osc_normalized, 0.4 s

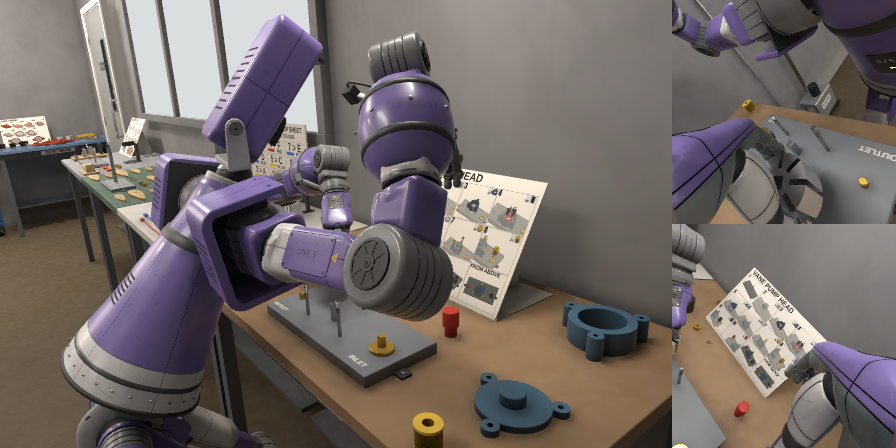R 331 -298 322, 0 0 -100, 91 42 0, 96, tips 15 -12 123, 21 106 124, 4 106 125, -13 107 122. L 307 -8 124, 0 0 -100, 43 90 0, 64, tips 15 -8 125, 24 -86 126, 7 -88 125, -11 -43 56. Base. Camera -171 -918 517, 45 84 -30, 87 -49 -7

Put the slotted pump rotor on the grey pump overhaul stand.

[0.000, 0.000, 0.000, 0.000, 0.000, 0.000, -1.00, 0.000, 0.000, 0.000, 0.000, 0.000, 0.000, 0.000, 0.000, 0.000, 0.000, 0.000, 0.000, -0.215, -0.299, -0.012, -0.008, 0.005, -0.445, -0.03, 0.000, 0.000, 0.000, 0.000, 0.000, 0.000, 0.000, 0.000, 0.000, 0.000, 0.000, 0.000, 0.000, 0.000, 0.000]
